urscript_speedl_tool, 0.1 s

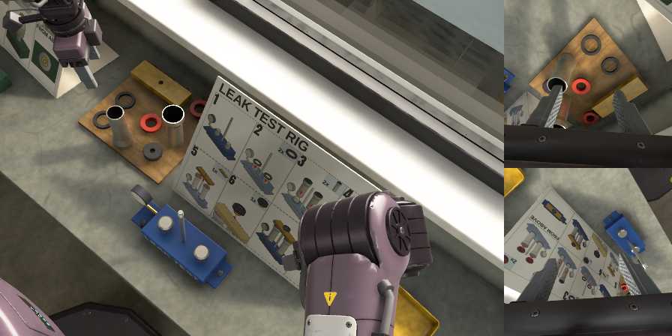R 151 626 179, -12 97 19, -96 -7 -28, 75. L -244 763 584, 12 99 0, -8 1 100, 62. Base. Camera 970, 9 89 44, 100 -10 0

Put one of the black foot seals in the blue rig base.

speedl(in_tool([0.013, -0.007, 0.005, -0.13, -0.09, -0.70]), a=5) # right
rq_move(81) # right
speedl(in_tool([0.052, 0.005, 0.128, 0.05, -0.08, 0.55]), a=5) # left
rq_move(111) # left
set_base([0.000, 0.000, 0.00])
